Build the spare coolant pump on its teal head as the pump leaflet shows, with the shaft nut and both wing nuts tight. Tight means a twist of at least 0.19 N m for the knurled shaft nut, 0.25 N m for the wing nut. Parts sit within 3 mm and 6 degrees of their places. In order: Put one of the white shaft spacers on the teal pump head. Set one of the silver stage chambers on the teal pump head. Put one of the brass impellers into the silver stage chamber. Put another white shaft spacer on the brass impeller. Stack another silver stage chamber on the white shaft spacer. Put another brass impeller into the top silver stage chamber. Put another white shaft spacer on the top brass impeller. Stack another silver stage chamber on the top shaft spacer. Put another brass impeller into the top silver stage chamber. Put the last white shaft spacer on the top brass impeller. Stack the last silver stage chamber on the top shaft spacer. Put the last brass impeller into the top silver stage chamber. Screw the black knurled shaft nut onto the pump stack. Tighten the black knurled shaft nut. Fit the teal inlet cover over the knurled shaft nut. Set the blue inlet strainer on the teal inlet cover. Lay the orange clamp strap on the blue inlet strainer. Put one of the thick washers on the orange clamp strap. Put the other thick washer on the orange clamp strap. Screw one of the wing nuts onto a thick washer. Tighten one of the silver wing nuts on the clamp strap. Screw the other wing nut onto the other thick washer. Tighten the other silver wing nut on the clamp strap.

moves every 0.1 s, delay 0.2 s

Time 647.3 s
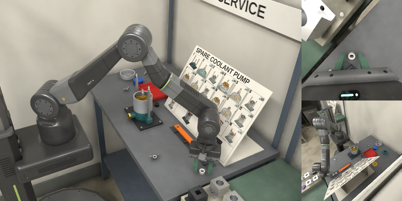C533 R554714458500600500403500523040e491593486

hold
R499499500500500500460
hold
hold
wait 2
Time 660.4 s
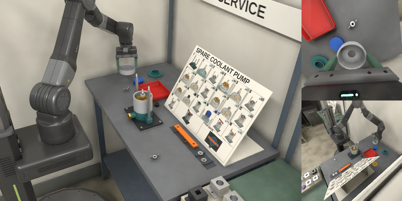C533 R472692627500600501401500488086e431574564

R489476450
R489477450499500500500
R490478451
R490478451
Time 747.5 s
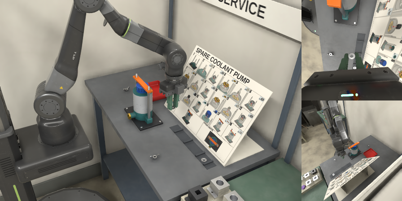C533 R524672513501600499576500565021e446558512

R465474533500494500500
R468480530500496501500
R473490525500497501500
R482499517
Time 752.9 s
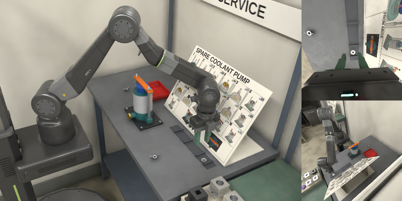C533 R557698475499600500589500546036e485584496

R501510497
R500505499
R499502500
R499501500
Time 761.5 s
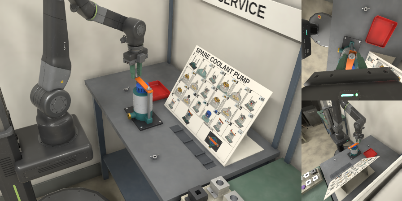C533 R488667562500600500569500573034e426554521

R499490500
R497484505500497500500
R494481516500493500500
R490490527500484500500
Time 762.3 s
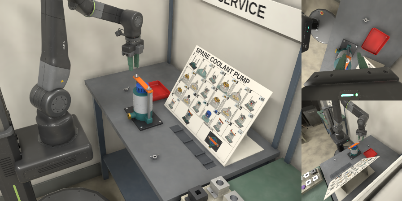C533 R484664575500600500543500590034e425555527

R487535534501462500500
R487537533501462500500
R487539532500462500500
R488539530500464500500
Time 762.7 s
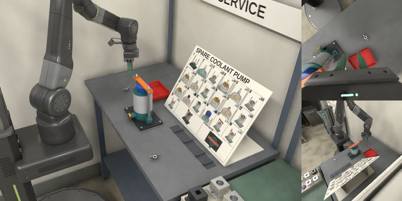C533 R478679591500600500487500599034e430561543

R489538527501467500500
R491533521501475500500
R494526514501487500500
R497518508501495500500
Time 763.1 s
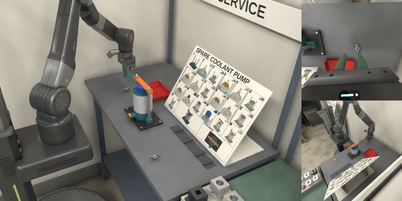C533 R473697604500600499440501580034e433570558

R499510503
R499505500
R500502499
R500501498
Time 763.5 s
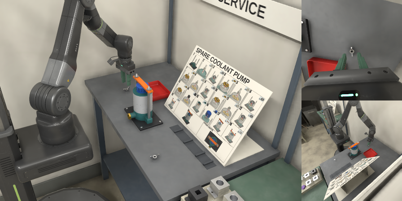C533 R472704608500600500433500575034e434574563

hold
hold
hold
hold
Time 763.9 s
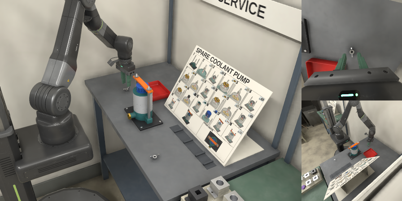C533 R472704608500600500434500575034e434574563

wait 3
R500504498
R499509498
R499514499
R499516499
R500514499
R499510499
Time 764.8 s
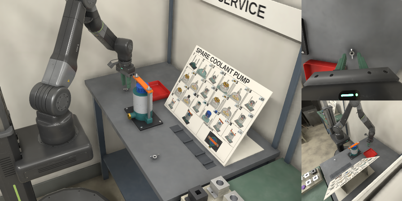C533 R472709607500600500434500575034e436577566

R500506499
R500504499
hold
hold
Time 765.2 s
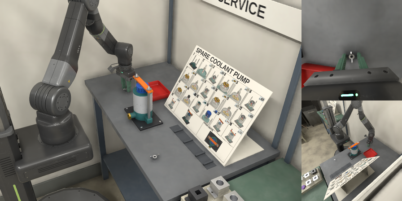C533 R472714608500600500434500575034e437579568

hold
R500499498500500500466
hold
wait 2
R499499499
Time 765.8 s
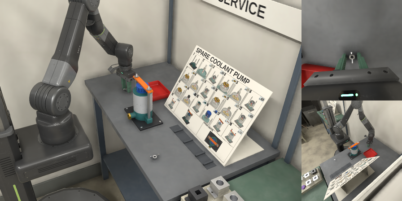C533 R472714607500600500434500575024e437579568

hold
R499495499
R499489498
R498479492500498500500
R497469482500494500500
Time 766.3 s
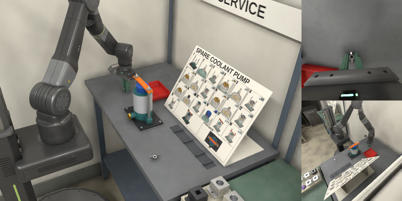C533 R472713607500600500434500575017e436578567

R495463472500488500500
R495462465500482500500
R496464460500478500500
R499465458500475500500
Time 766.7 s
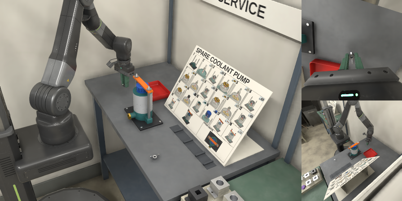C533 R470700599500600500424500565017e431567553

R501466458499474500500
R502467458499474500500
R505468458499473500500
R509469458499473500500
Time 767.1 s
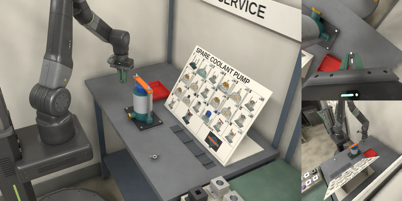C533 R470685581500600500406500533017e425557534

R513471458499474500500
R517472458499474500500
R521473459500473500500
R525475461500473500500
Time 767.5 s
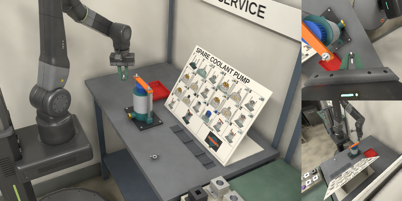C533 R474672563500600500400500494017e419552517

R529477462499474500500
R533478464499474499500
R536481467499476499500
R540485469499481499500
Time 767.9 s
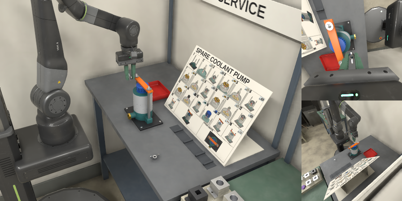C533 R485661546499600501411500455017e417551510

R537494475499487500500
R527504484
R516509492500498499500
R507508497500499499500
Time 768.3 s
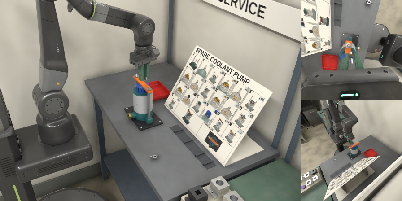C533 R500656534499600500425500434017e425552511

R501506499
R499504500
R499502500
hold
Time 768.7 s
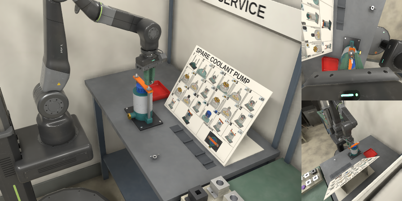C533 R503660533500600500425500434017e427553512

hold
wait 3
R499500501
hold
hold
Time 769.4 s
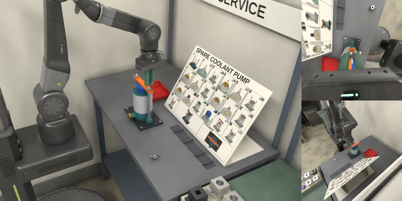C533 R503660533500600500425500434017e427553512

hold
R499503500
R499507500
R499508500
R499508499
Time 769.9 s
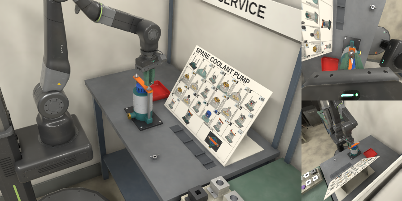C533 R503661533500600500425500434017e428553513

R500507499
R500505499
hold
R500501499
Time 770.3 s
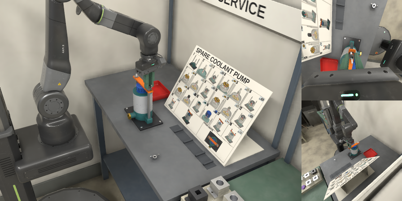C533 R503665533500600500425500434017e430553514

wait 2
R499502499500513500500
R499502500500529500500
R499502500500542500500
R499502500500551500500
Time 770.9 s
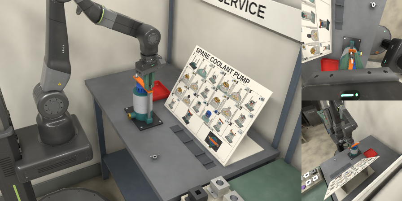C533 R503665533500600500417500444017e429553514

R499502500500556500500
R499502500500556500500
R499502500500556500500
R499502500500557500500
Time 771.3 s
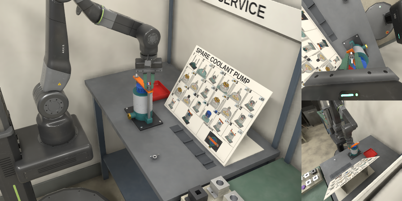C533 R503665533500600500401500516017e429553514

R499502500500557500500
R498502500500556500500
R498502500500556500500
R498502499500556500500
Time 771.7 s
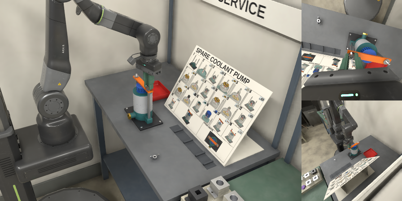C533 R503665533500600500446500584017e429553514

R498502499500556500500
R499502500500557500500
R499502500501557500500
R499502500501556500500
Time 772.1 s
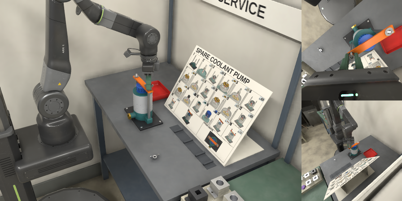C533 R503665534501600500526500597017e429553514

R499502500500556500500
R499502500500557500500
R499502500500557500500
R499502500500556500500
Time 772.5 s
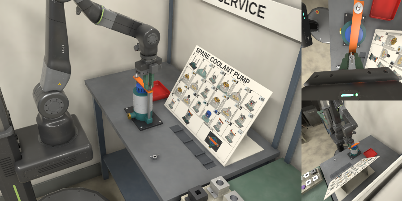C533 R503665534501600500589500545017e429553514

R499502500501556500500
R499502500501555500500
R499501500500549500500
R499501499500539500500
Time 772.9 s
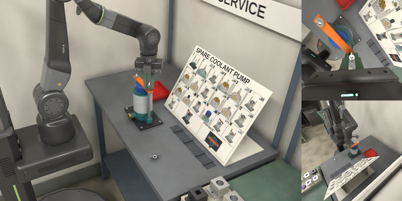C533 R503665534501600500593500464017e429553514

R499501500500523500500
hold
hold
hold
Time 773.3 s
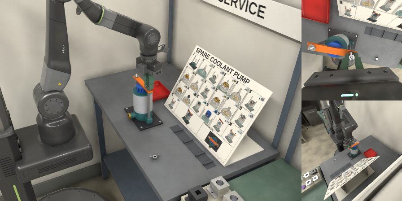C533 R503665534501600500567499426017e430553514

R499501500500500500531
hold
hold
hold
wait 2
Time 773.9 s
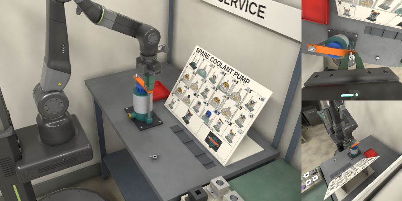C533 R503665534500600500567500426042e430553514

R499499499500496500500
R499499499500488500500
R499499499500475500500
R499499499500459500500
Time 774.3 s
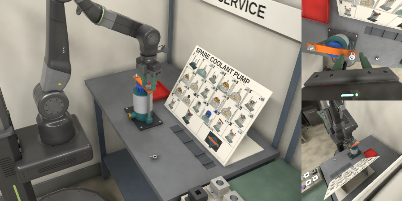C533 R503665534500600500573500432048e430553514

R499499500500449500500
R499500500500445500500
R499500500500445500500
R499500499500445500500
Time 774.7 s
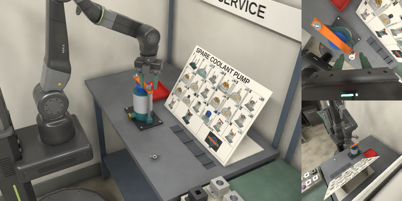C533 R503665533501600500600499495048e429553514

R500499499500445500500
R500499499500445500500
R499500500500445500500
R499500500499445500500
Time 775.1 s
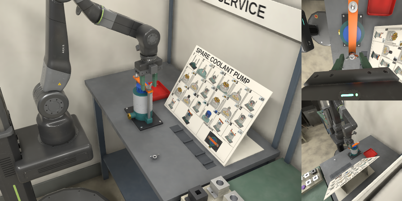C533 R503665533500600500571499570048e429553513

R499500500499445500500
R500500500500445500500
R500500500500445500500
R500500500500445500500
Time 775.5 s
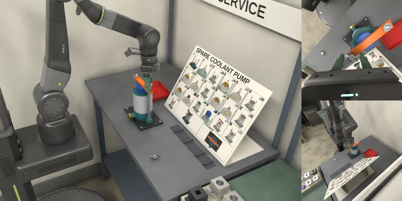C533 R503665533500600500496500600048e429553514

R499500500500445500500
R499500499500445500500
R499499499500445500500
R500499500500445500500
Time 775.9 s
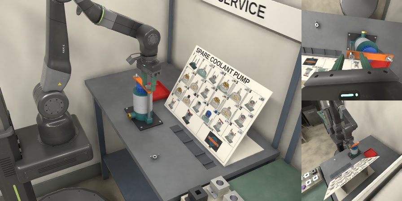C533 R503666533500600500424500565048e430553514

R500499500500445500500
R500500500500445500500
R499500500500445500500
R499500500500445499500
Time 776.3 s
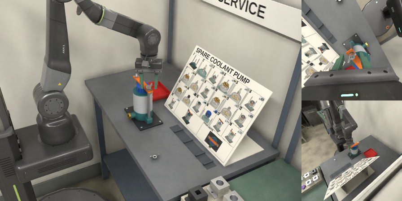C533 R503665534500600500401500487048e430554514

R499499499500445499500
R499499499500445500500
R499500500500445500500
R500500500500445500500
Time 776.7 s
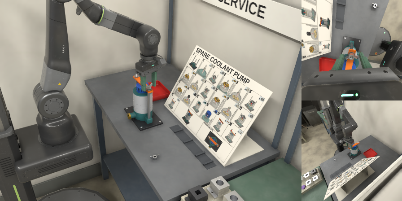C533 R503665533500600500442500418048e430553514

R499499500500450500500
R499499500500459500500
R499500500500472500500
hold
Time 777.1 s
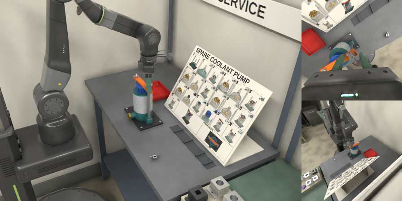C533 R503665534500600500512500401048e430553514

hold
R500499500500500499500
hold
R499500500500500500500
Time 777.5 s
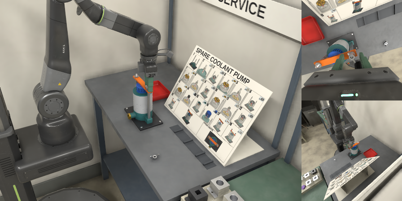C533 R503665534500600500523500403048e430553514

R499500499500500500460
R500500499500500500460
R499499500500500500460
hold
R499499500500500500460
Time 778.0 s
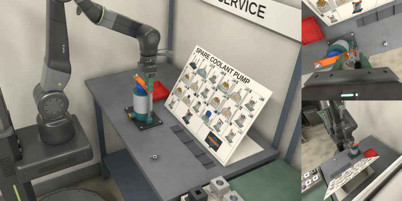C533 R503666533500600500523500403048e430553514

hold
hold
hold
R500500500500507500500
R500500500500520500500
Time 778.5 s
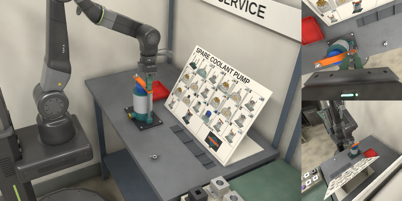C533 R503665533500600500523500403016e430553514

R500500500500535500500
R500500500500546500500
R500500500500552500500
R500500500500554500500
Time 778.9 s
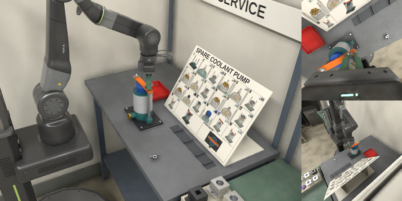C533 R503665534500600500485500401016e430554514

R500500500500554499500
R500500500500554499500
R500500499500554500500
R500500499500554500500
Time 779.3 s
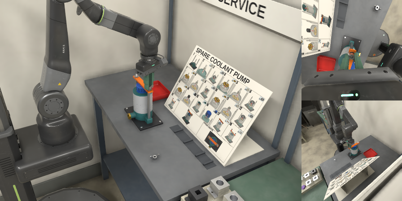C533 R503665534500600500418500442016e430553514

R499499499500554500500
R499499499500554500500
R499499499500554500500
R499499499500554500500
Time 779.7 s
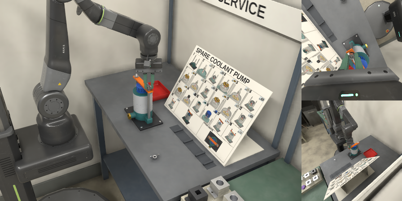C533 R503665534500600500402500519016e430554514

R499499499500554500500
R499499499500554500500
R499499499500554500500
R499499499500554500500
